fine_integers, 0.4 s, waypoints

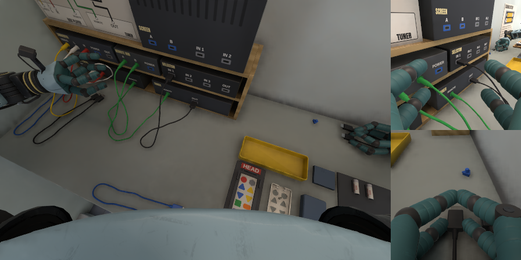R 365 -533 827, 39 86 -32, 91 -41 0, 0, tips 19 -4 130, 19 7 131, -19 14 130, -19 -16 131. L 478 270 991, 29 -96 0, -96 -29 0, 59, tips 19 38 131, 19 -38 131, -19 -38 131, -19 38 131. Base. Head 0 60. Camera 118 0 1295, 49 0 -87, 0 -100 0
36476,-53261,82717,-18005,-11621,-12870,0,1859,-361,13032,1857,679,13055,-1857,1435,13027,-1857,-1611,13118,47823,26955,99137,14186,-10570,14197,5937,1854,3761,13124,1857,-3797,13116,-1857,-3758,13103,-1857,3759,13090,0,0,0,11,10520

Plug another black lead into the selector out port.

36544,-53252,83360,-18006,-11638,-12891,0,1859,1839,11632,1857,-2632,10650,-1857,-1975,10925,-1857,1989,10918,47850,26917,99141,14184,-10570,14199,5985,1854,3749,13126,1857,-3834,13117,-1857,-3765,13105,-1857,3720,13093,-5,22,2,8,10519
